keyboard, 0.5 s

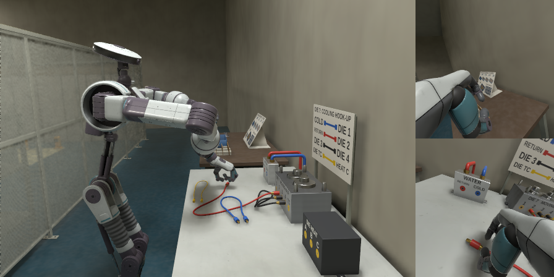R 89 587 1727, 4 98 20, 98 1 -21, 10, tips 24 36 133, 26 80 135, 9 54 93. L 56 307 2208, 50 83 25, -30 44 -84, 9, tips 24 -37 133, 26 -79 135, 9 -54 93. Base. Camera 619, -1 19 98, 100 3 0

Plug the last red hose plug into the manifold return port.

R> a2 f16 w4 e5
